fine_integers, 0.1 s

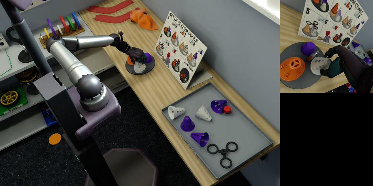R 484 258 82, 0 0 -100, 78 -62 0, 42, tips 15 15 125, 24 73 125, 6 72 126, -10 41 61, -22 40 55. Base. Camera -191 -992 1434, 29 58 -76, 79 -60 -16
48389,25795,8165,-28307,-13617,44,4202,1526,1539,12487,2361,7291,12547,629,7192,12571,-976,4119,6067,-2171,4044,5495,0,0,0

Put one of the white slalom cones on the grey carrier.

48411,25848,6996,-28298,-13621,36,2718,1528,2196,12370,2326,7026,12506,600,6926,12428,-982,4132,6060,-2147,4043,5480,-1,1,0
